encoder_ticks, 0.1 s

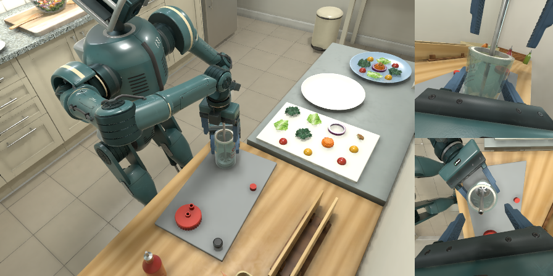R joints 108 18 -102 103 -75 80 -17, 399 -15 1033, 0 0 -100, 99 16 0, 90. L joints 15 42 -54 117 -48 1 -97, 403 -1 947, 53 -85 0, -85 -53 -1, 71. Torso joints 421. Base. Camera 791 -590 1715, -43 56 -71, 83 55 -7
3277,2255,889,3220,1199,2962,1850,90,2215,2521,1430,3381,1501,2055,945,71,421,0,0,2048

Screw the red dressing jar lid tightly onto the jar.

3287,2326,881,3262,1198,2968,1758,104,2210,2519,1434,3379,1500,2058,944,55,423,0,0,2048
